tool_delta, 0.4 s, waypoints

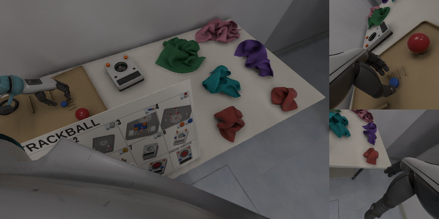R 499 381 105, 0 100 0, 34 0 94, 96, tips 15 -12 123, 21 106 124, 4 106 125. L -423 524 348, 2 100 3, -72 4 -70, 37, tips 15 -21 124, 24 -73 125, 7 -73 126. Base. Head 20 60. Camera 570, 0 87 50, 100 0 0

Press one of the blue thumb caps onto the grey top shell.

R500500500 L500504508499500500499t500501500m500499500 B500500500 E500500
